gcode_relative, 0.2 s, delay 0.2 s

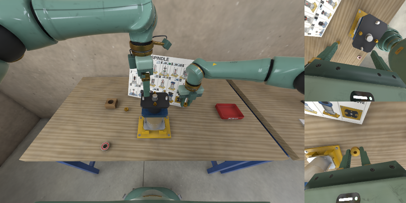R 532 -184 116, -1 0 -100, 11 -99 0, 27. L 482 32 295, 0 0 -100, -98 -20 0, 102. Base. Head 0 48. Camera 163 0 546, 67 0 -74, 0 -100 0

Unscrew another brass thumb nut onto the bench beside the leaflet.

T1 G91 G1 X0.4 Y-1.0 Z-32.7 A0.0 B-0.2 C-2.4 S0.0
T2 G91 G1 X-6.5 Y-9.1 Z-0.5 A-0.2 B-0.1 C-2.3 S102.0
